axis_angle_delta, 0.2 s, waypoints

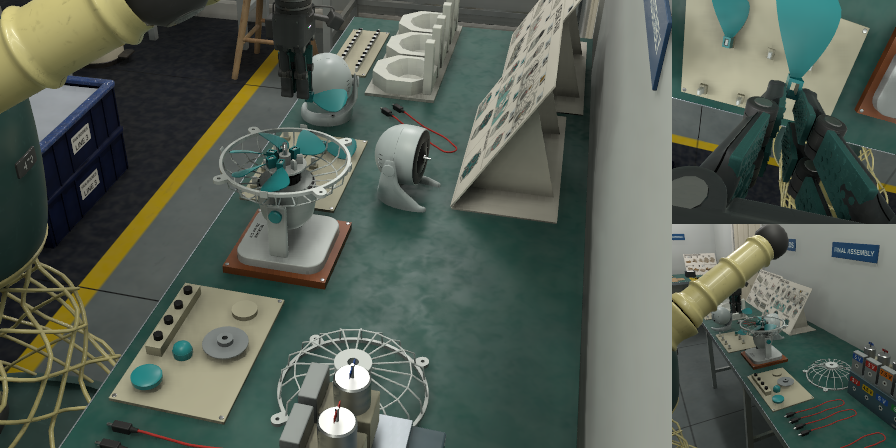R 578 311 188, 0 0 -100, -12 -99 0, 10. Base. Camera 858 -1042 844, -13 81 -57, 99 15 -1

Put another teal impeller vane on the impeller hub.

position: 0.2 -2.5 3.1; rotation: -0.31 0.21 0.93 1.3; gripper: 0.5
